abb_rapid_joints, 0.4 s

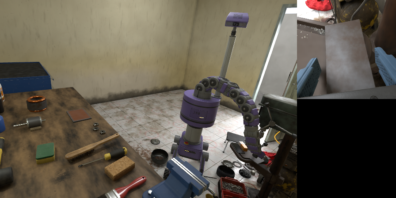R joints -59 34 4 15 80 17 26, 193 575 24, -52 53 -67, 72 69 0, 94. Torso joints 2. Base. Camera 1650 -68 932, -90 -25 -36, -30 95 9
MoveAbsJ [-59.5,33.9,4.1,14.7,80.4,16.7,26.4], vmax, fine, tool0;
g_MoveTo 94.0;
Set_torso [2.5];
Set_base [0.0,0.0,0.0];

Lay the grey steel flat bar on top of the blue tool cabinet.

MoveAbsJ [-59.6,34.2,4.0,14.4,81.1,16.6,26.4], vmax, fine, tool0;
Set_base [0.0,0.1,0.0];
